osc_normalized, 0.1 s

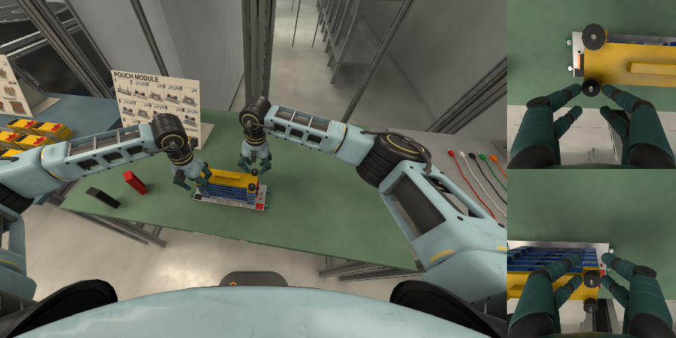R 481 -5 139, 0 0 -100, -12 -99 0, 27, tips 18 -21 131, 19 22 131, -19 22 131, -19 -22 131. L 412 190 139, 0 0 -100, -12 -99 0, 26, tips 18 21 131, 19 -21 131, -19 -22 131, -19 21 131. Base. Head 0 54. Camera 127 2 623, 58 0 -82, 0 -100 0

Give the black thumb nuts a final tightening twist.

[-0.001, -0.001, -0.006, 0.000, 0.000, 0.000, 0.66, 0.000, 0.018, 0.000, 0.000, -0.019, 0.000, 0.000, -0.015, 0.000, 0.000, 0.015, 0.000, 0.000, 0.000, 0.000, 0.000, 0.000, 0.000, 0.66, 0.000, -0.017, 0.000, 0.000, 0.019, 0.000, 0.000, 0.019, 0.000, 0.000, -0.017, 0.000, 0.000, 0.000, 0.000, 0.000, 0.000]
